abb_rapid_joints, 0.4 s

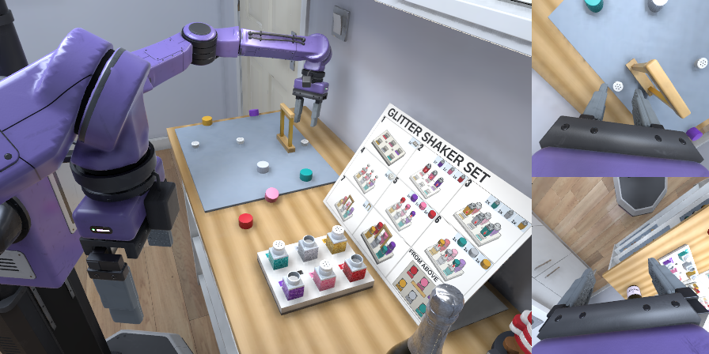R joints 169 65 48 124 -3 -128 98, 334 -260 323, 0 0 -100, 0 100 0, 94. L joints 108 63 58 55 -28 -109 89, 520 548 97, -9 -21 -97, -92 40 0, 45. Torso joints 730. Base. Camera 490 -527 654, -7 81 -59, 100 9 1
T_ROB_R: MoveAbsJ [168.7,65.3,48.4,124.0,-3.1,-128.3,97.6], vmax, fine, tool0;
T_ROB_R: g_MoveTo 94.0;
T_ROB_L: MoveAbsJ [108.3,63.3,57.7,54.5,-28.1,-109.4,88.8], vmax, fine, tool0;
T_ROB_L: g_MoveTo 44.8;
Set_torso [730.2];
Set_base [0.0,0.0,0.0];

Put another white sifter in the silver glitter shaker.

T_ROB_R: MoveAbsJ [168.7,65.4,48.4,124.0,-3.2,-128.3,97.7], vmax, fine, tool0;
T_ROB_L: MoveAbsJ [101.4,63.4,60.0,54.6,-32.8,-101.2,86.9], vmax, fine, tool0;
